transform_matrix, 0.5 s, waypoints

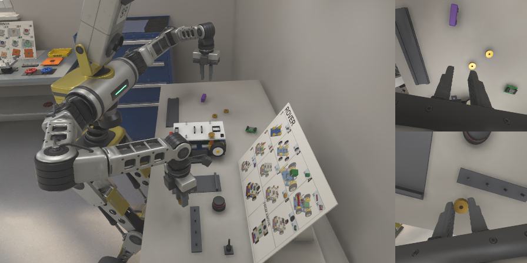R 423 -247 61, 1 -1 -100, 77 -64 1, 24. L 330 360 181, 0 0 -100, 100 1 0, 26. Base. Camera 665 -789 753, -26 76 -59, 95 30 -3
right matrix: 0.644 0.765 0.005 0.423 0.765 -0.644 -0.009 -0.247 -0.003 0.009 -1.000 0.061; gripper: 0.024
left matrix: -0.014 1.000 0.002 0.330 1.000 0.014 -0.004 0.360 -0.004 0.002 -1.000 0.181; gripper: 0.026
base: 0.000 0.000 0.000

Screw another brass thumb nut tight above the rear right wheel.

right matrix: -0.019 1.000 0.004 0.420 1.000 0.019 -0.008 -0.159 -0.008 0.004 -1.000 0.087; gripper: 0.000
left matrix: -0.005 1.000 -0.003 0.330 1.000 0.005 -0.004 0.360 -0.004 -0.003 -1.000 0.182
base: 0.000 0.000 -0.001
